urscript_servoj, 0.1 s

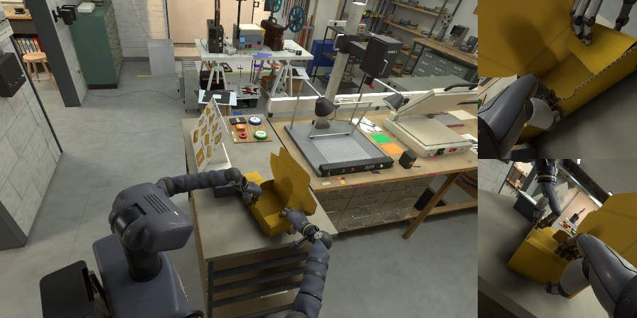R joints 64 13 -53 59 105 -57 -60, 643 61 920, 7 48 -87, 13 86 49, 58, tips 15 10 124, 21 83 126, 4 83 125, -12 84 122, -27 86 110. L joints 51 46 -41 104 49 -79 28, 594 234 908, 1 -1 -100, -98 21 -1, 0, tips 15 -35 123, 21 -47 124, 3 -47 124, -13 -46 121, -28 -49 109. Torso joints 631. Base. Camera 12 -384 1860, 47 62 -63, 83 -56 8
servoj([1.1134, 0.2272, -0.9268, 1.0274, 1.8369, -1.0012, -1.0428]) # right
rq_move(101) # right
set_thumb([0.015, 0.010, 0.124]) # right
set_index([0.021, 0.083, 0.126]) # right
set_middle([0.004, 0.083, 0.125]) # right
set_ring([-0.012, 0.084, 0.122]) # right
set_little([-0.027, 0.086, 0.110]) # right
servoj([0.8860, 0.7974, -0.7204, 1.8096, 0.8620, -1.3771, 0.4887]) # left
rq_move(255) # left
set_thumb([0.015, -0.035, 0.123]) # left
set_index([0.021, -0.047, 0.124]) # left
set_middle([0.003, -0.047, 0.124]) # left
set_ring([-0.013, -0.046, 0.121]) # left
set_little([-0.028, -0.049, 0.109]) # left
set_torso([0.631])
set_base([0.000, 0.000, 0.0000])

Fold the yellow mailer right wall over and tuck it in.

servoj([1.1178, 0.2272, -0.9389, 1.0205, 1.8243, -1.0095, -1.0323]) # right
rq_move(108) # right
set_index([0.020, 0.082, 0.125]) # right
set_middle([0.005, 0.080, 0.125]) # right
servoj([0.8837, 0.7955, -0.7240, 1.8052, 0.8595, -1.3762, 0.4880]) # left
set_thumb([0.019, -0.073, 0.103]) # left
set_index([0.018, -0.022, 0.110]) # left
set_middle([0.006, -0.036, 0.118]) # left
set_ring([-0.012, -0.042, 0.119]) # left
set_base([0.000, 0.000, 0.0001])
